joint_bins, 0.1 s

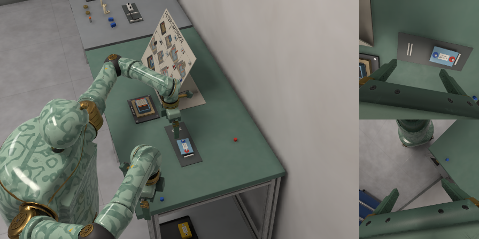R joints 132 21 -95 107 -95 106 -129, 410 -40 207, 0 0 -100, 0 100 0, 110. L joints 114 93 -98 125 131 -116 -81, 365 430 75, -1 0 -100, 47 -88 0, 110. Torso joints 244. Base. Camera 739 -895 1461, -18 69 -70, 98 21 -5

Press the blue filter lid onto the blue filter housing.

128 128 128 128 128 128 128 255 125 116 128 124 124 134 131 255 128 128 128 128
